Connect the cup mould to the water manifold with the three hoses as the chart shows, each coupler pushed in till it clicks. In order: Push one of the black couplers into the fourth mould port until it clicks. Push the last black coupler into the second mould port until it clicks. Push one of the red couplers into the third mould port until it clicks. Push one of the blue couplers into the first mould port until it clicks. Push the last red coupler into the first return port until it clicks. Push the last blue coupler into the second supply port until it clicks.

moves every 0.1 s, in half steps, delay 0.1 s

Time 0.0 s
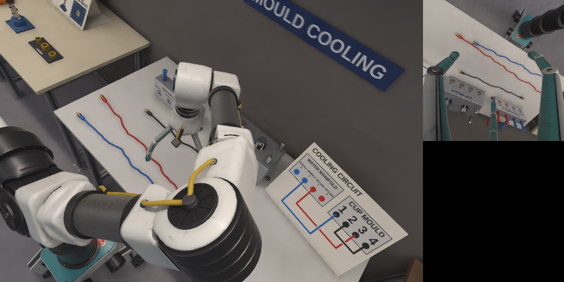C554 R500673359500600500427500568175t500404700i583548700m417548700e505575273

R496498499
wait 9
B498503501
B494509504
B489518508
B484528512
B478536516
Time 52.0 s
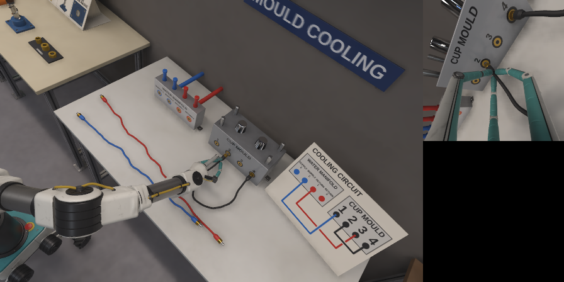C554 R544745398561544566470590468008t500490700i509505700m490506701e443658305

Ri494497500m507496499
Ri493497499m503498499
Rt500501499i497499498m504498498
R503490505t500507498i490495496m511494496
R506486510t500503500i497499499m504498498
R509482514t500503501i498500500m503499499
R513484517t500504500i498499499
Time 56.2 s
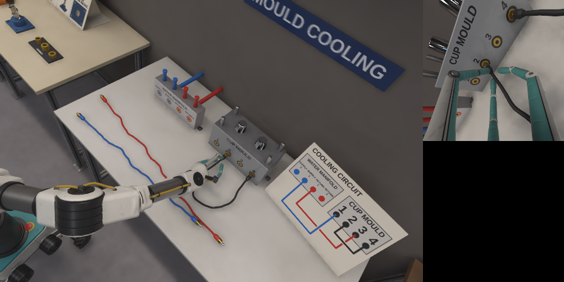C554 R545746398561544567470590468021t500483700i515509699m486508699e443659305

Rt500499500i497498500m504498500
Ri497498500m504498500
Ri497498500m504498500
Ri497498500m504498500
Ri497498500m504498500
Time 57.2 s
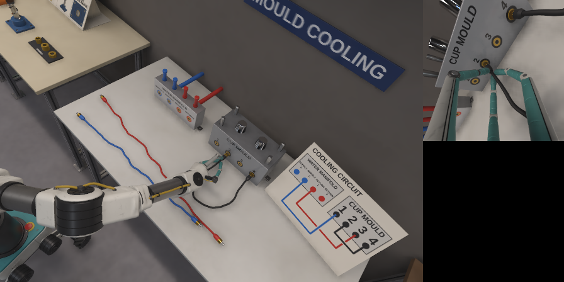C554 R544746398560544567470590468008t500483700i507503701m495503702e443659305

Ri494497499m503498498
R498496500i496499499m503499498
Rt500506498i491496496m511494495
Rt500508497i488494495m515492494
hold
Rt500507498i488494495m515493494
Rt500508498i486493494m516492494
Rt500509498i485493494m518491493
Rt500510497i484492493m519491492
Rt500511496i482491492m520490491
Rt500512496i481490491m521489490
Rt500513495i480489490m523488489
R499492504t500514495i478489490m524488489
R503488507i478488489
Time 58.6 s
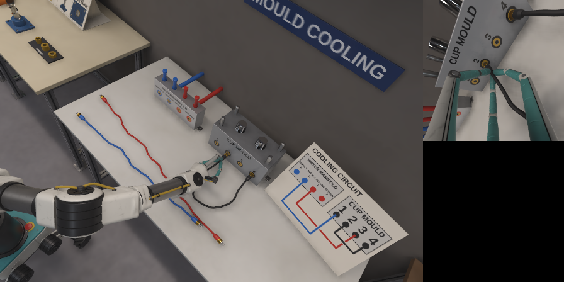C554 R545746398561544567471590468005t500485699i506502700m495501700e443659305

R508484512t500512497i481491492m521490491
R511484517t500509498i485493494m517492493
R514484519t500509497i484492493m519491492
R516484522t500504499i489494496m513493495
R516484522
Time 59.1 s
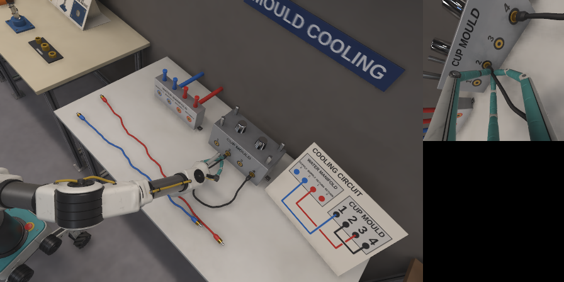C554 R546744399560544566470590468004t500487698i506504700m495503700e443656310

R515486524
R512488519
Rt500502499
hold
hold
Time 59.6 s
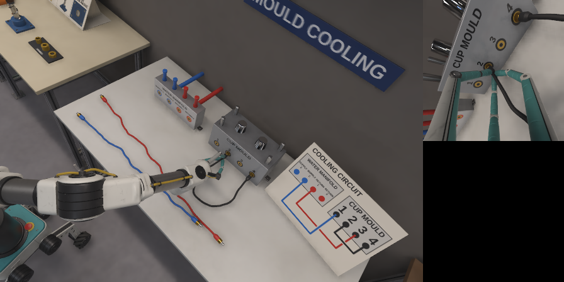C554 R547743401560545566470589467005t500489697i506507700m495506700e444655313

R503492507
R495496497
R490500490
R488502487m514490495
R490500492t500503499i488492495m515491494
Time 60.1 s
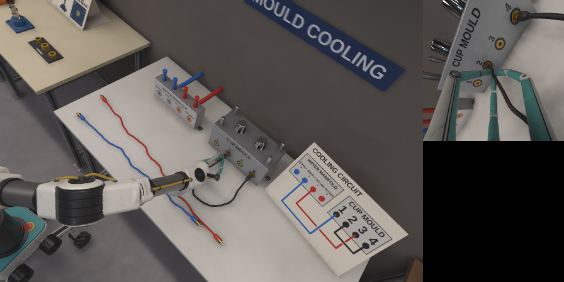C554 R546744399560544567470590468005t500487698i506504700m495503701e443657309

Rt500506498i486492494m516491493
Rt500507498i485492494m518491493
Rt500509498i484491493m519490492
Rt500510497i482491492m520490491
hold
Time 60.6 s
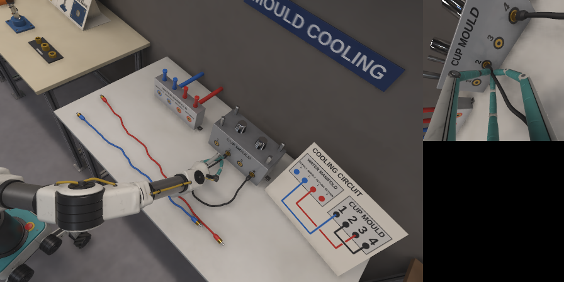C554 R545744399560544567470590468004t500486698i506502700m495501701e443657307

R497496497t500506498i489495494m513494493
R496494499t500498500i503502498m498503497
R495488497t500493501i512508499m488509499
R493480494t500491502i514508500m486509499
R488464489m486508500
R481454482t500498500i504502500m495503500
R475444466500504500500
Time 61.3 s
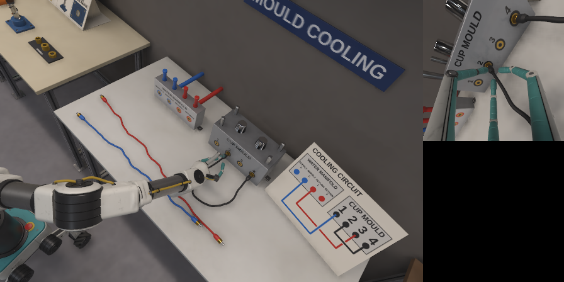C554 R545741398561544567471590468033t500478700i519511700m480512699e441653307

R470438448500512500500t500497500i502501500m499500500
R471444436500522502500t500494500i505503500m496502500
R472456432498530502500
R473470435497536503500e476546394
R474480443497538505500e485560409
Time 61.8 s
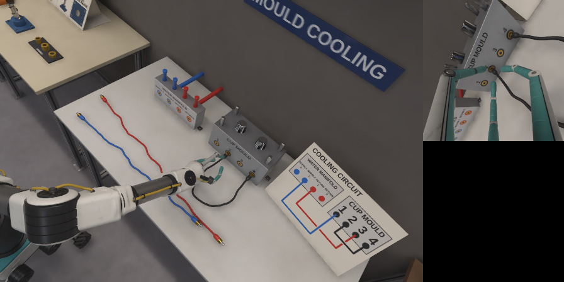C554 R540730385569544557466590472042t500472700i524514700m476514699e432652289

R479480448497542503500e492548443
R482482449497544503500e497536465
R485484448497544503500
R485486448497544503500
R485490448497544503500
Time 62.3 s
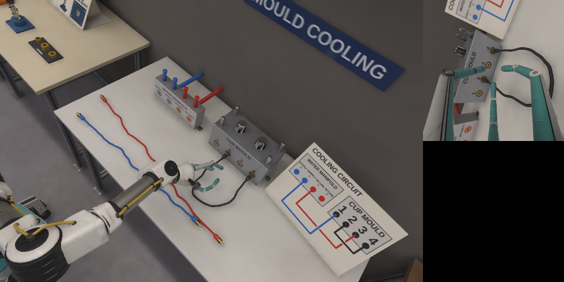C554 R537727372582548533455588483043t500472699i524514700m476514699e430658280

R484492450497544503500
R489494448499544504500
R491496449499544506500
R493496447499544506500
R493498447499544504500
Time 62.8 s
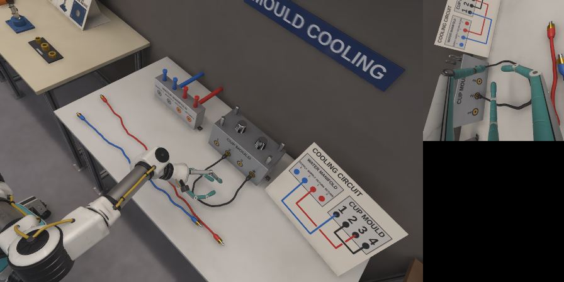C554 R535726359586551504449586498043t500472699i524514700m476514699e432660282

R495498446499546504500
R495502446501546504500e525522526
R494506445501544504500e525528524
R494510445501544504500e525530524
R495514450501544504500
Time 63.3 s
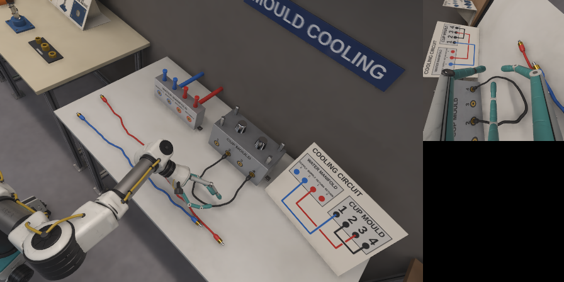C554 R534728345580554476448584516043t500472699i524514700m476514699e437664286

R498518452501544504500
R501524459502544502500
R502530462502544502500
R502536464502540502500
R501540466502536502500
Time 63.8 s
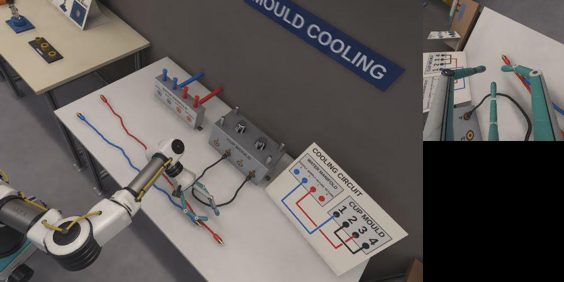C554 R534734334566557452454582534043t500472699i524514700m476514699e444674292

R500540471502526502500
R502542480502516500500
R503536488500508500500
R502526490
R499514494
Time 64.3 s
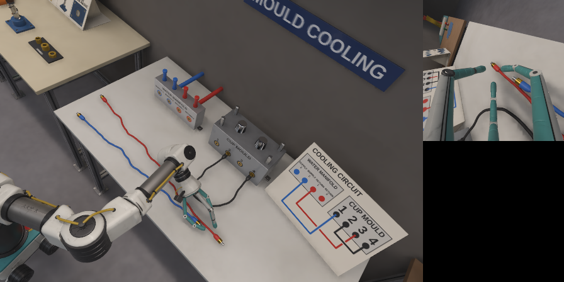C554 R535743329557558442459581541043t500472699i524514700m476514699e446677297

R497506495
hold
hold
hold
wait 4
R504498491t500504500i497498500m503498500
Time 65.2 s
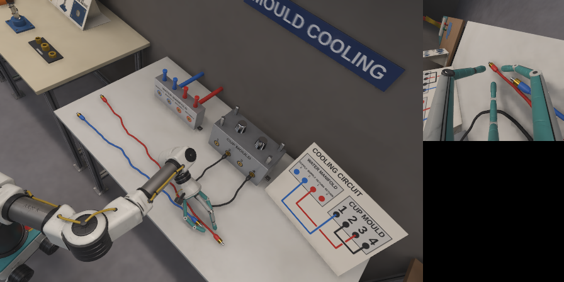C554 R535745328557558442459581541043t500472699i524514700m476514699e446678297

R512502482t500505500i496498500m504498500
R522508472t500505500i496498500m504498500
R527512469i497499499
R527516469t500506498i492496498m507496498
R523522470t500502500i498499500m502499500
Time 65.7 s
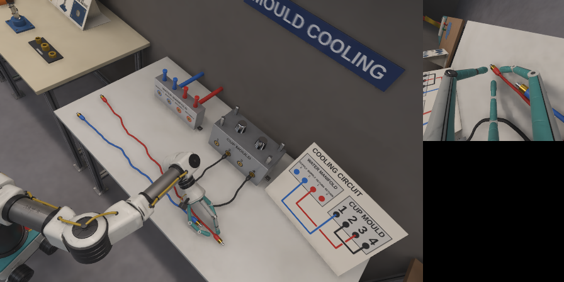C554 R540747324557558442459581541030t500479699i518511699m481511699e446680296

R516526475t500505499i494496499m506496498
R510528482t500497501i503502501m497501501
R505522489
R499516494i504502501
hold
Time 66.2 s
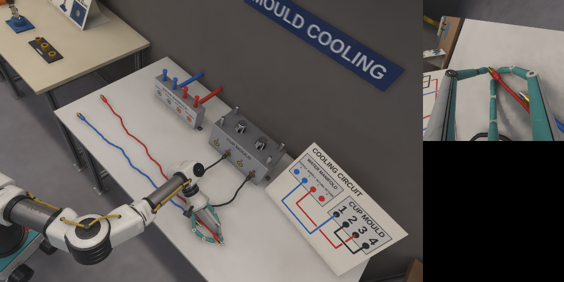C554 R544753320557558442459581541027t500478699i517508698m482508699e447683296

Ri502503501m498503501
R497504497502500500500i502505501m498505501
Ri503506502m498506502
Rt500504500i497502501m503502501
Rm503501501
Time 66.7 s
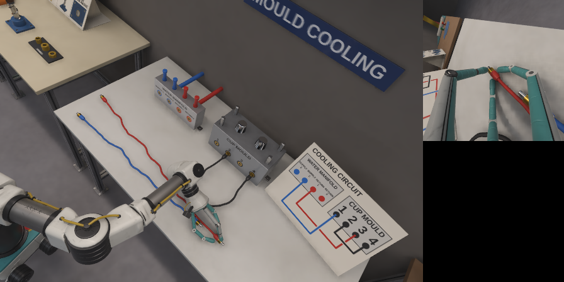C554 R543753321557559443459581542026t500479699i518507699m483507699e447683296

Rt500504500i496501501m504501501
Rt500504500i496501501m504501501
Rt500504500i496501501m505501501
Rt500504500i499503500m501503500
Rt500501499i497502499m504501499
Rt500505498i491499497m509498497
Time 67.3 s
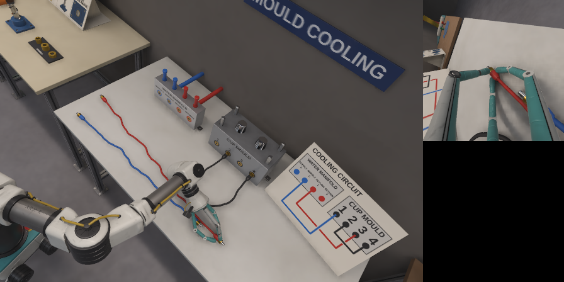C554 R544754321557559443459581542017t500485699i514505699m486505699e447683296

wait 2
R495498495
R495496495
R495492497
R495488497
R494482499
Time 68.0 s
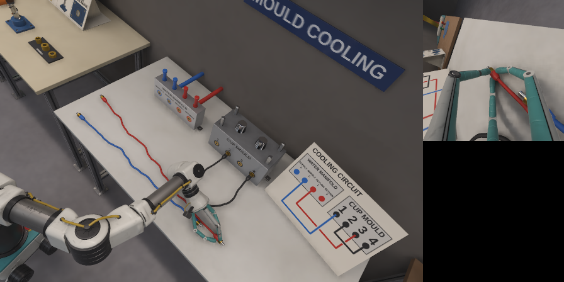C554 R544754320557559443459581542015t500486699i513505699m487505699e447683296

R494476501i493497498
R495466503500498498500
R495456505500494500500t500502500
R492446510498488500500i491497497e490500479
R489440520498480498500m509497497e487490475
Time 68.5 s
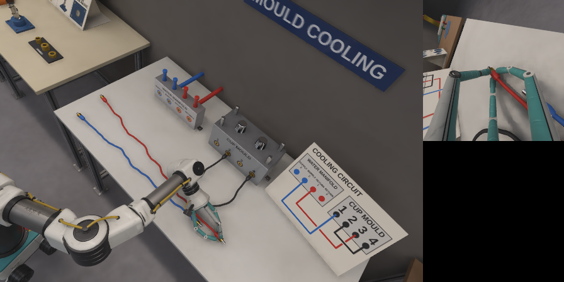C554 R544748322558559444458581541015t500487699i514505699m487505699e446682293

R490440528498470498500e482470471
R493442531499464496500i492497498m508497497
R493452531497460497500
R495460534498458498500
R496468538498456498500i491498497
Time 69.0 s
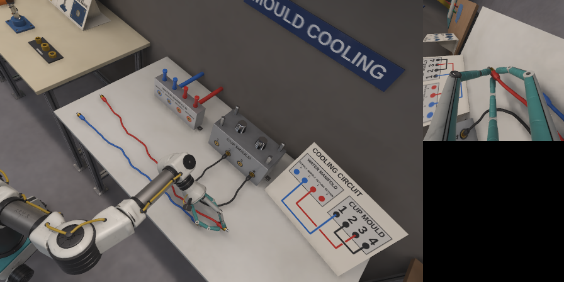C554 R544736329572556459451583528015t500487699i514505699m487505699e440669288

R495472542500456498500
R496478544500458498500
R496482548501458496500
R495486550501458496500
R495488550499456496500
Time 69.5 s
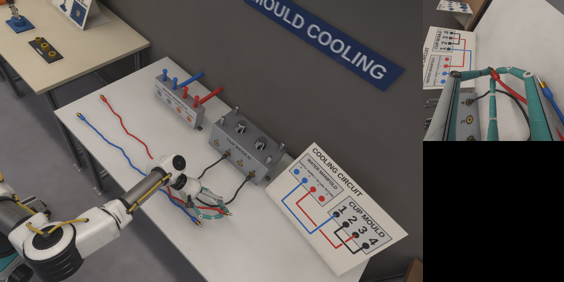C554 R544731341582554484447584511015t500487699i513505699m487505699e434661283

R497492551499456496500
R501496551501456496500m509498497
R503502552501456496500
R503508552501456496500
R503510550501456496500
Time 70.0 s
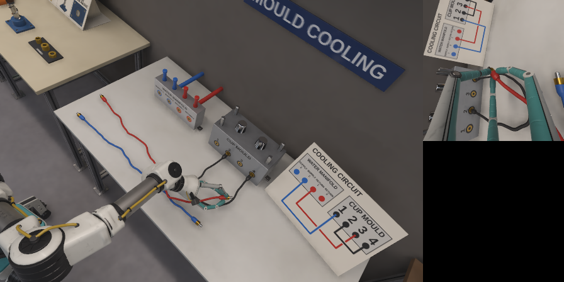C554 R545731354585552512449585493015t500487699i513505699m487506699e431660280

R503512550503456497500
R506514548502458498500
R506518546502458498500
R501520541502462500500e516482540
R504510529503472497500e514480540
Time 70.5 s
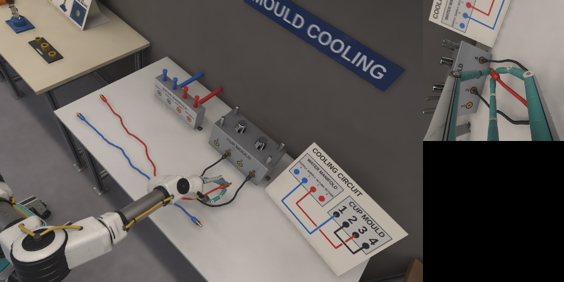C554 R546735367577551539454586478015t500487699i513505699m487506699e432658282

R512500513503482495500t500501499e513520507
R510500512503484495500e515576468
R508508510503482497500e514620444
R506512520502480498500e515640442
R504512529502478498500e518638463
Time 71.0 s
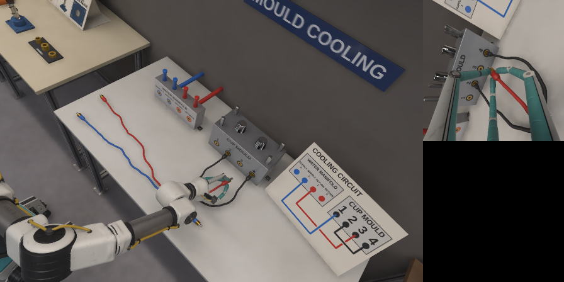C554 R549737370571549551459587472015t500487698i513505699m487506699e434670278

R505508532503480497500t500501500e516616481
R503506531501480496500e515596495
R513510534501480496500i491499497
R524516542501480496500
R531518546503484497500
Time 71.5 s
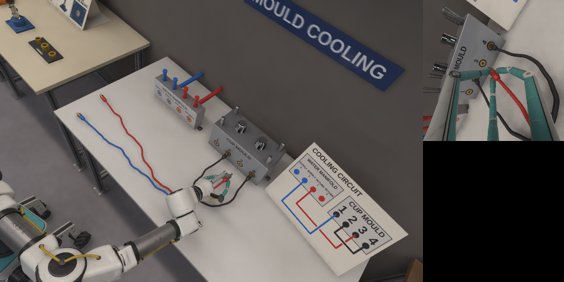C554 R551740377563548562465588467015t500487698i513505699m487505699e438690277

R529512543
R521504533
R511500523i491498498
R505498513
R500494508
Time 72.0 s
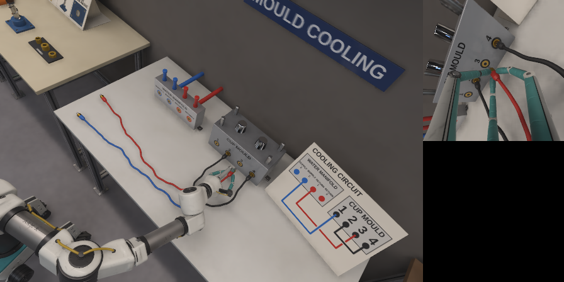C554 R557744385560546566468589466015t500487698i513506699m487505699e442696284

hold
hold
hold
Ri491497497
hold
R495494503
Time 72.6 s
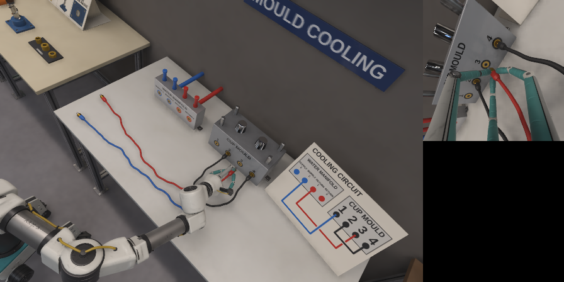C554 R557744386560546566468589466015t500487698i513506699m487505699e442696284

R495492503
hold
hold
hold
R497490516495500505500
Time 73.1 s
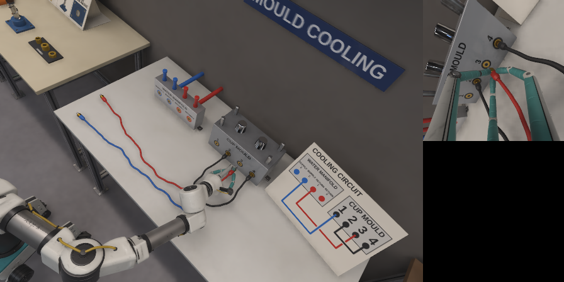C554 R557744386560546565468589466015t500487698i513505699m487505699e442696284

R504490521490504506500
R507492522492506507500
R509496516
R508496512
R507496514m510498497
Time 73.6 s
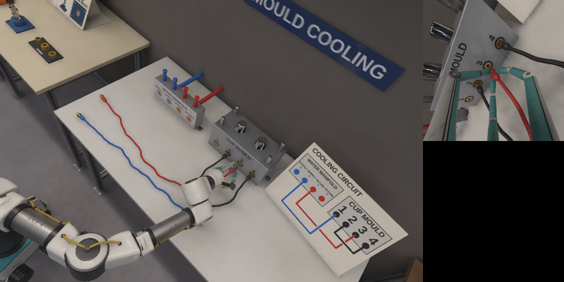C554 R559743389560551562464586464015t500487698i513505699m487505699e445698289

R507496514
R507494514
R507492514
R507492514
hold
